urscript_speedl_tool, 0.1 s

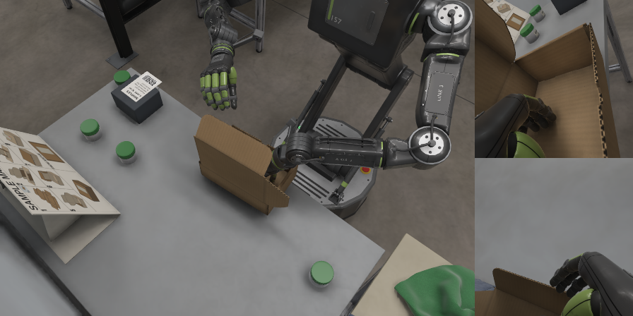R -36 746 622, 18 54 -82, -29 -77 -57, 41, tips 17 22 123, 19 80 125, 5 77 126, -13 78 121, -28 76 110. L 33 1004 555, -1 100 0, 99 1 -12, 75, tips 15 -1 124, 21 -92 125, 4 -89 124, -13 -91 122, -27 -92 108. Base. Camera 1801, -2 85 53, 100 2 0

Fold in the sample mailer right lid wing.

speedl(in_tool([0.000, 0.000, 0.000, 0.00, 0.00, 0.00]), a=5) # right
rq_move(130) # right
set_thumb([0.000, 0.000, 0.000]) # right
set_index([0.000, 0.000, 0.000]) # right
set_middle([0.000, 0.000, 0.000]) # right
set_ring([-0.005, -0.011, 0.008]) # right
set_little([0.005, 0.011, -0.001]) # right
speedl(in_tool([0.000, 0.000, 0.000, 0.00, 0.00, 0.00]), a=5) # left
rq_move(65) # left
set_thumb([0.000, 0.000, 0.000]) # left
set_index([0.000, 0.000, 0.000]) # left
set_middle([0.000, 0.000, 0.000]) # left
set_ring([0.000, 0.000, 0.000]) # left
set_little([0.000, 0.000, 0.000]) # left
set_base([0.000, 0.000, 0.00])
